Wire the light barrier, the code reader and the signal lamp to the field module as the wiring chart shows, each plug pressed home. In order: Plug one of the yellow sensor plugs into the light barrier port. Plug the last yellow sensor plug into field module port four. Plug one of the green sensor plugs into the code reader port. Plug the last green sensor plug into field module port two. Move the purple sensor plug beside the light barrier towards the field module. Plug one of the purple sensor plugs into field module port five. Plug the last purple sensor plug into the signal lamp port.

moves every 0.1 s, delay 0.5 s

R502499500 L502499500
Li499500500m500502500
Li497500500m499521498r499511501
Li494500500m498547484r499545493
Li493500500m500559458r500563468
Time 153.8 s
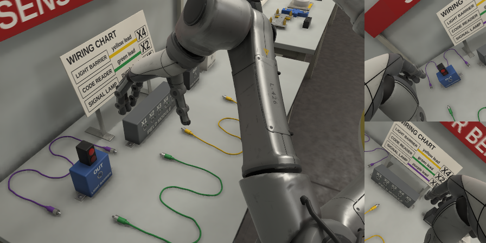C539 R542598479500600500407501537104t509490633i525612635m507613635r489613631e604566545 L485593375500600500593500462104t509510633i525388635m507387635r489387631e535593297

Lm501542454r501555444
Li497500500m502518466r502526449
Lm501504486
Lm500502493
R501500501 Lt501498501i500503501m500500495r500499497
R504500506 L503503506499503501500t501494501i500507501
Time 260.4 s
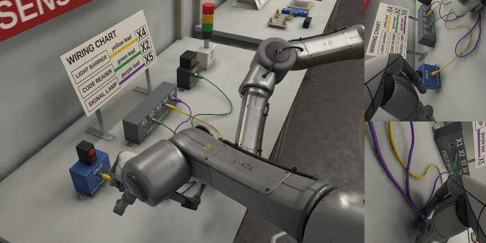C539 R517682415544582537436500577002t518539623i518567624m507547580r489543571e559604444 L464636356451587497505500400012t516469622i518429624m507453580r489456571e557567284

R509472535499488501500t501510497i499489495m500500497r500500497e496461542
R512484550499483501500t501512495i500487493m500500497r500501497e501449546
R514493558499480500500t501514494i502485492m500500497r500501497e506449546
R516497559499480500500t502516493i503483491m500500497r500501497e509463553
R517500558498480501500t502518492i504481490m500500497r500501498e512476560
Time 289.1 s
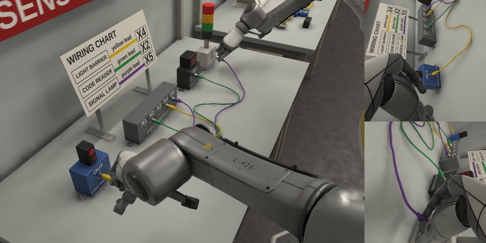C539 R540671576455586526450500413001t518540622i519565623m507549567r488547560e643582562 L464636356451587497505500400012t516469622i518429624m507453580r489456571e558568284

hold
hold
Rt500508497
Rt500508497
Rt500508497
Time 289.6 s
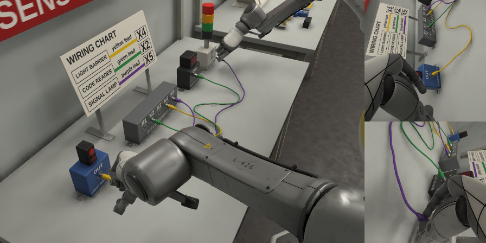C539 R540671576455586526450500413001t518540622i519565623m507549567r488547560e643582562 L464636356451587497505500400012t516469622i518429624m507453580r489456571e558568284

Rt500508497
Rt500508497
Rt500508497
Rt500509497i501492497
Rt500509497
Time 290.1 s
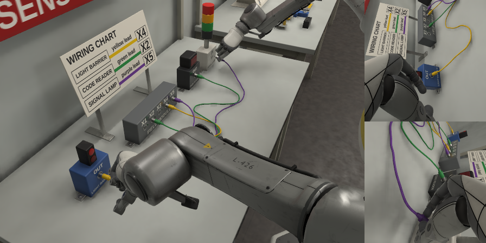C539 R540671576455586526450500413001t518540622i519565623m507549567r488547560e643582562 L464636356451587497505500400012t516469622i518429624m507453580r489456571e558568284

Rt500509496
Rt500509496
Rt500509496
Rt500509497
Rt500509497
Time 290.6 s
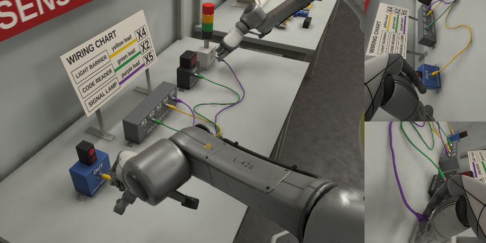C539 R540671576455586526450500413000t518540622i519565623m507549567r488547560e643582562 L464636356451587497505500400012t516469622i518429624m507453580r489456571e558568284

Rt500509497
Rt500509496
Rt500509496
Rt500509496
Rt500509497
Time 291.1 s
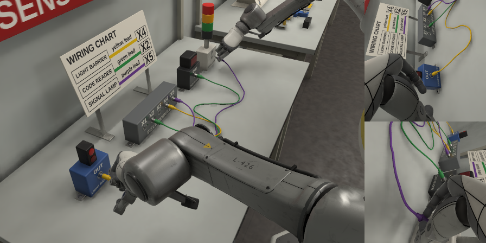C539 R540671576455586526450500413000t518540622i519565623m507549567r488547560e643582562 L464636356451587497505500400012t516469622i518429624m507453580r489456571e558568284

Rt500509497
Rt500509497
R500499500499499499500t500509496
R499499500498499497500t500509496
R499500500498500495500t500509496e486501499
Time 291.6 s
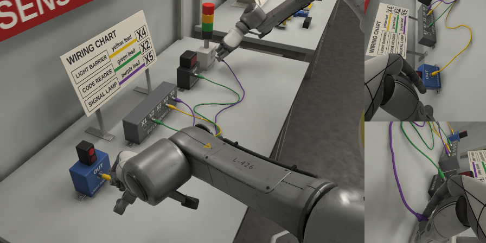C539 R540671576455586526450500413000t518540622i519565623m507549567r488547560e643582562 L464636356451587497505500400012t516469622i518429624m507453580r489456571e558568284

R498501501497500494500t500509496
R498501502496499494500t500509496e482506499
R498500502496499494500t500509496
R499500502497500495500t500509496
R499499501498500496500t500509496e490506499
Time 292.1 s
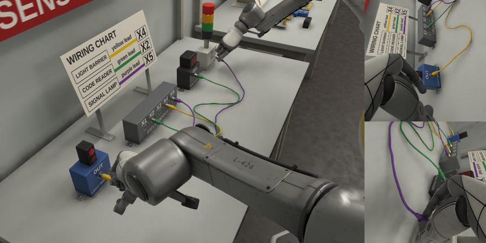C539 R540671576458587524451500413000t518540622i519565623m507549567r488547560e641581562 L464636356450587497505500400012t516469622i518429624m507453580r489456571e558568284

R500499500499500497500t500509496
R501500500t500509496
Rt500509496
Rt500509496
Rt500509496
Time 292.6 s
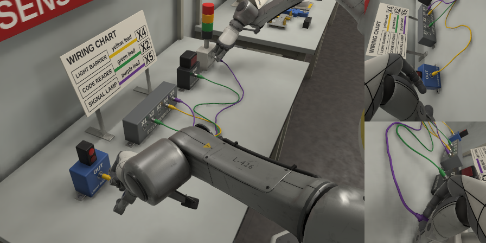C539 R539672577467593518451500413000t518540622i519565623m507549567r488547560e634582561 L464636356451587497505500400012t516469622i518429624m507453580r489456571e558568284

Rt500509497
Rt500509497
Rt500509496
Rt500509496
Rt500509496
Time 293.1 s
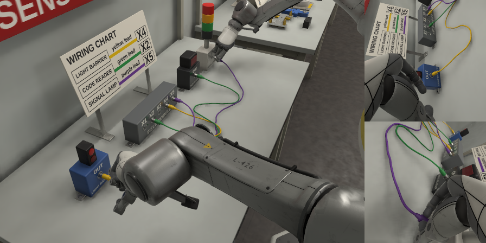C539 R539672577469593518451500413000t518540622i519565623m507549567r488547560e633584561 L464636356450587497505500400012t516469622i518429624m507453580r489456571e558568284

Rt500509496
Rt500509496
Rt500509496
Rt500509496
Rt500509496
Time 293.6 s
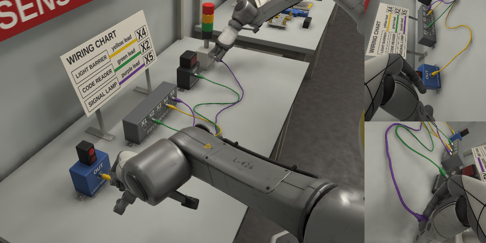C539 R539672577469593518451500413000t518540622i519565623m507549567r488547560e633584561 L464636356451587497505500400012t516469622i518429624m507453580r489456571e558568284

Rt500509496
Rt500509496
Rt500509496
Rt500509496
Rt500509496
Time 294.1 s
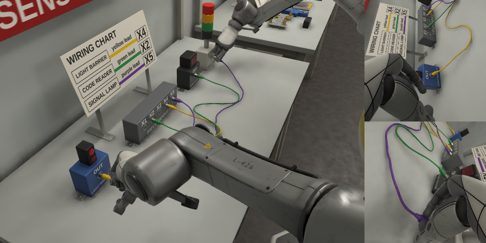C539 R539672577469593518451500413000t518540622i519565623m507549567r488547560e633584561 L464636356451587497505500400012t516469622i518429624m507453580r489456571e558568284

Rt500509496
Rt500509496
Rt500509496
Rt500509496
Rt500509496
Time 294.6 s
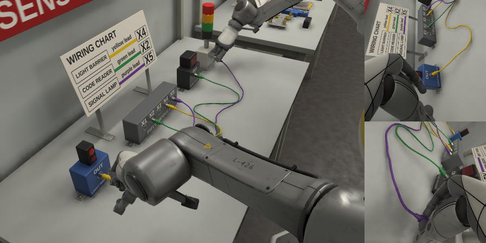C539 R539672577469593518451500413000t518540622i519565623m507549567r488547560e633584561 L464636356451587497505500400012t516469622i518429624m507453580r489456571e558568284

Rt500509496
Rt500509496
Rt500509496
Rt500509496
Rt500509496
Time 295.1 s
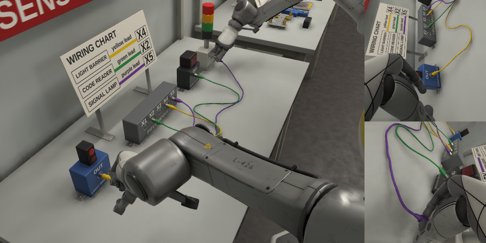C539 R539672577469593518451500413000t518540622i519565623m507549567r488547560e633584561 L464636356451587497505500400012t516469622i518429624m507453580r489456571e558568284

Rt500509496
Rt500509496
Rt500509496
Rt500509496
Rt500509496
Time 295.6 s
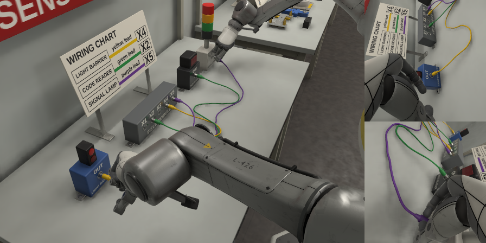C539 R539672577469593518451500413000t518540622i519565623m507549567r488547560e633584561 L464636356451587497505500400012t516469622i518429624m507453580r489456571e558568284

Rt500509496
Rt499509496
Rt499509496
Rt499509496
Rt499509496
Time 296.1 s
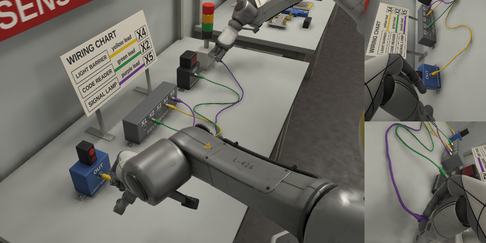C539 R539672577469593518451500413000t518540622i519565623m507549567r488547560e633584561 L464636356451587497505500400012t516469622i518429624m507453580r489456571e558568284

Rt499509496
Rt499509496
Rt499509496
Rt499509496
Rt499509496
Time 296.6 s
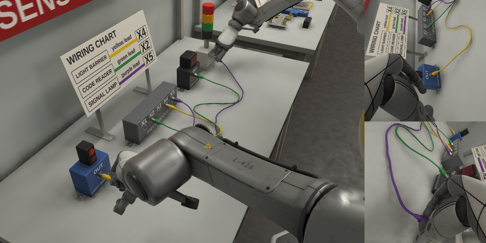C539 R539672577469593518451500413000t518540622i519565623m507549567r488547560e633584561 L464636356451587497505500400012t516469622i518429624m507453580r489456571e558568284

Rt499509496
Rt499509496
Rt499509496
Rt499509496
Rt499509496
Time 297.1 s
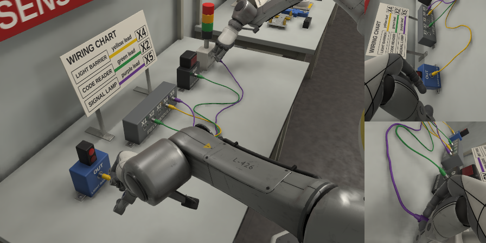C539 R539672577469593518451500413000t518540622i519565623m507549567r488547560e633584561 L464636356451587497505500400012t516469622i518429624m507453580r489456571e558568284

Rt499509496
Rt499509496
Rt499509496
Rt499509496
Rt499509496
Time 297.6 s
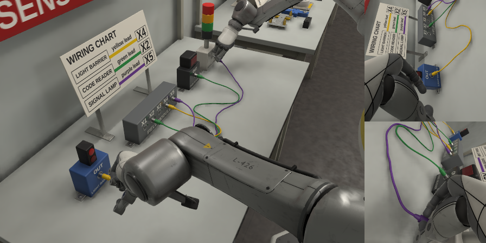C539 R539672577469593518451500413000t518540622i519565623m507549567r488547560e633584561 L464636356451587497505500400012t516469622i518429624m507453580r489456571e558568284

Rt499509496
Rt499509496
Rt499509496
Rt499509496
Rt499509496
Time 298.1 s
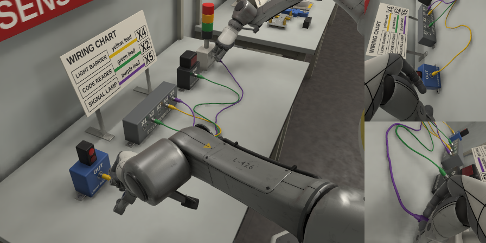C539 R539672577469593518451500413000t518540622i519565623m507549567r488547560e633584561 L464636356451587497505500400012t516469622i518429624m507453580r489456571e558568284

Rt499509496
Rt499509496
Rt499509496
Rt499509496
Rt499509496
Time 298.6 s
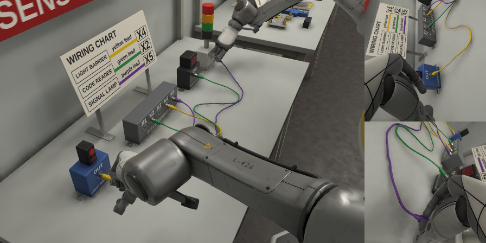C539 R539672577469593518451500413000t518540622i519565623m507549567r488547560e633584561 L464636356451587497505500400012t516469622i518429624m507453580r489456571e558568284

Rt499509496
Rt499509496
Rt499509496
Rt499509496
Rt499509496
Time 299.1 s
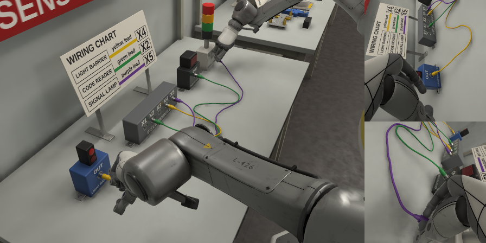C539 R539672577469593518451500413000t518540622i519565623m507549567r488547560e633584561 L464636356451587497505500400012t516469622i518429624m507453580r489456571e558568284

Rt499509496
Rt499509496
Rt499509496
Rt499509496
Rt499509496
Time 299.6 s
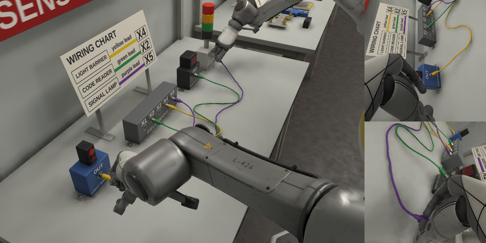C539 R539672577469593518451500413000t518540622i519565623m507549567r488547560e633584561 L464636356451587497505500400012t516469622i518429624m507453580r489456571e558568284

Rt499509496
Rt499509496
Rt499509496
Rt499509496
Rt499509496
Rt499509496
Rt499509496
Rt499509496
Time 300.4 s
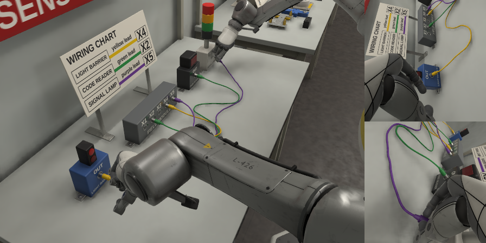C539 R539672577469593518451500413000t518540622i519565623m507549567r488547560e633584561 L464636356451587497505500400012t516469622i518429624m507453580r489456571e558568284

Rt499509496
Rt499509496
R502500498t499509496
R504501496t499509496
R506503494t499509496e507506502
R508505491501501502500t499509496e512509504
R508508491502504504500t499509496e516505503
R505510490504508507500t499509496
R503510490506510509500t499510495i502490496
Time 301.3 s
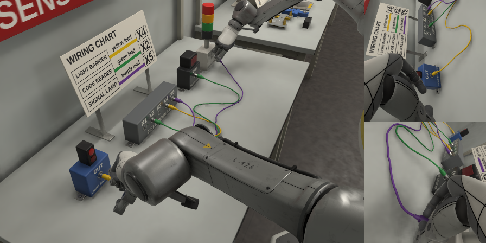C539 R539673577469593518451500413000t518540622i519565623m507549567r488547560e633584561 L464636356451587497505500400012t516469622i518429624m507453580r489456571e558568284

R503509491506509508500t499512495i502489495
R503507492505507507500t499514494i502487494
R502506494505506506500t500516493i503485493
R503505495504505505500t500518492i504483492
R503504496503504504500t500520490i504482490
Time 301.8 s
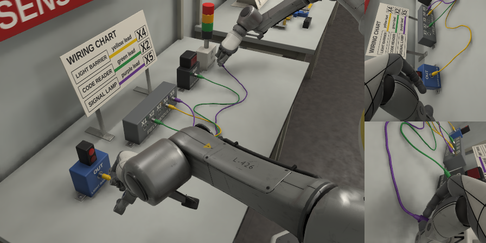C539 R541676573465591523446500416000t518540622i519565623m507549567r488547560e641586562 L464636356451587497505500400012t516469622i518429624m507453580r489456571e558568284

R502503497502503503500t500519491i501482490
Rt500519491
Rt500520490
Rt501520490
Rt501518491i503484491
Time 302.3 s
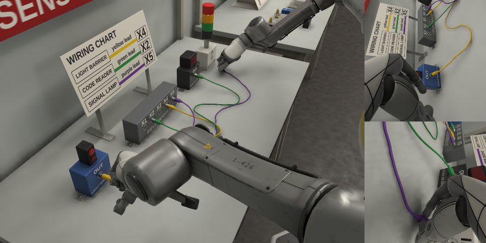C539 R542680570459584536435501424000t518541622i521564624m507549567r488547560e651591564 L464636356451587497505500400012t516469622i518429624m507453580r489456571e558568284

Rt500510496i501492496
R501501500t500500501i499500500
Rt500499500
R501502499t500499500i500501500
R502502499t500499499i500501500
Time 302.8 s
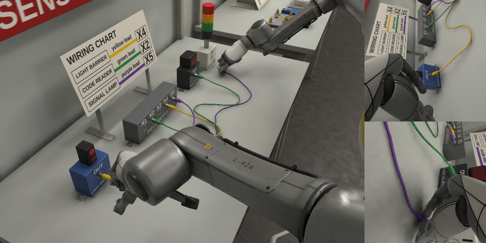C539 R542681569458582539433500426000t518540622i519564623m507549567r488547560e653594564 L464636356451587497505500400012t516469622i518429624m507453580r489456571e557568284

R502501499t500499500i500502500
R501501499t499495500i500505500m500500501
R501501499t499491500i500508500m500499506r500498505
Ri499506500r500499505
Rt499496499i499505500m500500506r500499506
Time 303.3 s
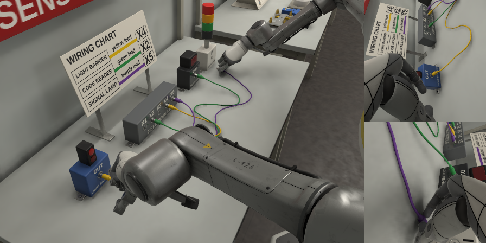C539 R542681569458582539433500426002t518538623i518565624m507549567r488547560e653594564 L464636356451587497505500400012t516469622i518429624m507453580r489456571e557568284

Rt500500499m500500506r501499506
Rt500501500m500500506
Rm500499505r501498504
Rr500499502
Ri499499501
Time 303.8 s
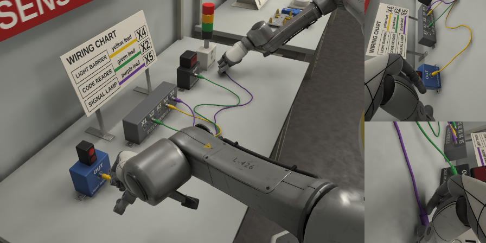C539 R543682569458582539433500426013t516531622i518572623m507548572r489545564e654595564 L464636356451587497505500400012t516469622i518429624m507453580r489456571e557568284

R501499498500503500500i500499501
R501498496500510500500i500498500
R500499495500515500500
R499499495500517500500
R500499495500516500500i500499500
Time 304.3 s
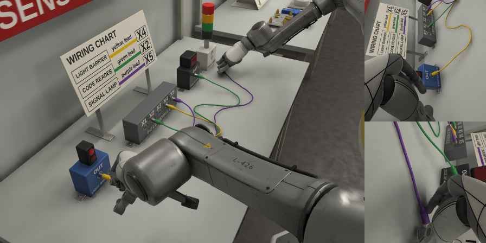C539 R543682569458582539433500426014t516530622i518574623m507547580r490543571e654595564 L464636356451587497505500400012t516469622i518429624m507453580r489456571e558568284

R500499495501513500500i500498500
R501500496501509500500
R501500498
hold
hold
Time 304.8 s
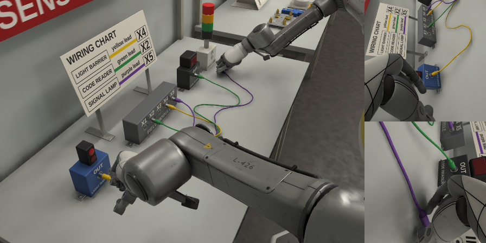C539 R543682568466582546419500441013t516530622i518572623m507547580r489543571e655597564 L464636356451587497505500400012t516469622i518429624m507453580r489456571e558568284

R500501500t500503500i500497500
R500502501t501505500i501495500
hold
Rt501505500i501496501
Rt501505500i501496500
Rt501505500i501495500
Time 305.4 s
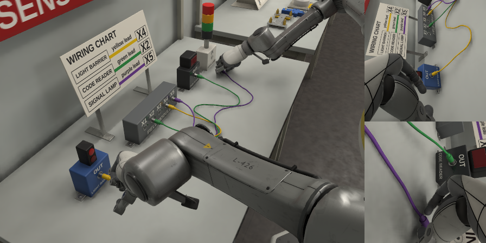C539 R543682567473582551412500452012t516530622i518571623m507547580r489543571e654598564 L464636356451587497505500400012t516469622i518429624m507453580r489456571e557568284

Rt501505500
Rt500503499i500496499
Rt501510496i502489495m500500497r500500498
R502501501t501517492i503482491r500500497
R503494500t502519491i504481490m500500496r500500497
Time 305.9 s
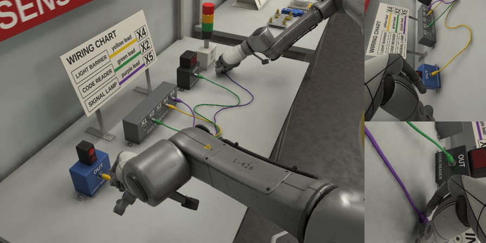C539 R542682567473582551412500452004t517537622i518567624m507547580r489543571e654598564 L464636356451587497505500400012t516469622i518429624m507453580r489456571e557568284

R504484499t502519492m500500497r500500497
R505472499500497500500t501514495i502486494m500500497r500500497
R505468500499493500500t501508498i498492497m500500497r500500497
R502479504498487499500t501509497i498491496m500500497r500500497
R498494509498483498500t501511496i501489495m500500497r500501497
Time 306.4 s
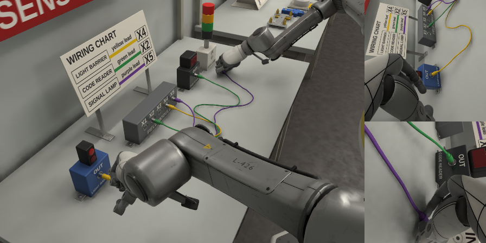C539 R543682567473582551412500452000t518540622i519565623m507547578r489543569e654598564 L464636356451587497505500400012t516469622i518429624m507453580r489456571e557568284

R495499513498482498500t501514494i502487493m500500497r500501497
R495499514498482499500t502516493i503485492m500500497r500501497
R496498513499484499500t502517492i503483491m500501497r500501498e472484496
R498498511499486498500t502519491i503482490e477495498
R499500509499488498500t502519491m500501499r500502499e481501499
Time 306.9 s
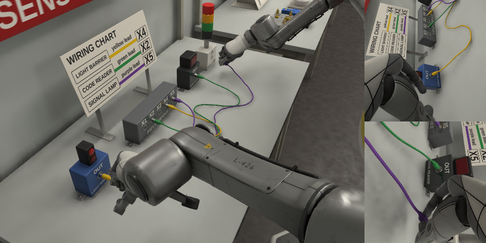C539 R544671567468583546418500443000t518540622i519565624m507547573r489544565e657587563 L464636356450587497505500400012t516469622i518429624m507453580r489456571e558568284

R499500507499490498500t502519491m500501499e485505500
R499500505499493499500t502517493i503484492e489508501
R500500503499496499500t501511495i502489495e493505500
R501500501t501508497i502492497
R500499500500499500500t501509497
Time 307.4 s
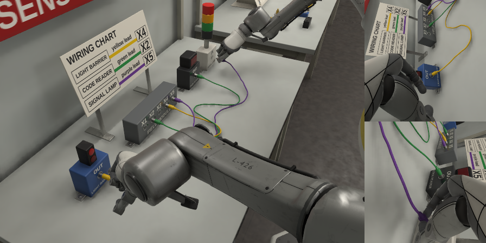C539 R541670573458585532440500420000t518540622i519565623m507548568r489545561e645577561 L464636356451587497505500400012t516469622i518429624m507453580r489456571e557568284

Rt501509497i501492497
Rt501509497
hold
hold
hold
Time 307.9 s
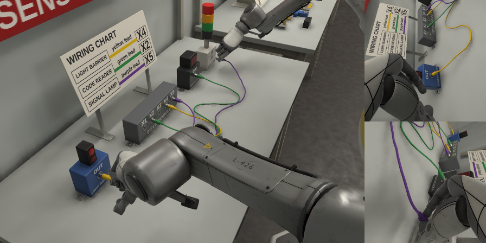C539 R540671576456586526450500414001t518540622i519565623m507549568r489547560e641579561 L464636356451587497505500400012t516469622i518429624m507453580r489456571e558568284

hold
hold
hold
hold
hold
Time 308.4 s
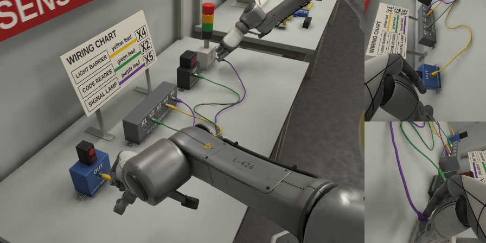C539 R540671576456586526450500413001t518540622i519565623m507549568r489547560e641579561 L464636356451587497505500400012t516469622i518429624m507453580r489456571e558568284

hold
hold
hold
hold
hold
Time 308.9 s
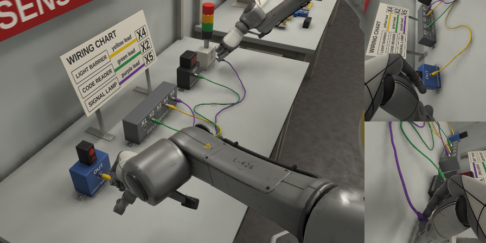C539 R540671576456586526450500413001t518540622i519565623m507549568r489547560e641579561 L464636356451587497505500400012t516469622i518429624m507453580r489456571e558568284

hold
Rt501509496
hold
hold
Rt500509496
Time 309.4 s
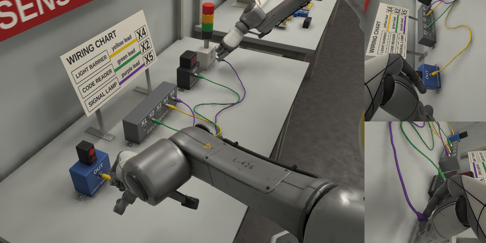C539 R540671576456586526450500413001t518540623i519565623m507549568r489547560e641579561 L464636356451587497505500400012t516469622i518429624m507453580r489456571e558568284

Rt500509496
Rt500509496
Rt500509496
Rt500509496
Rt500509496
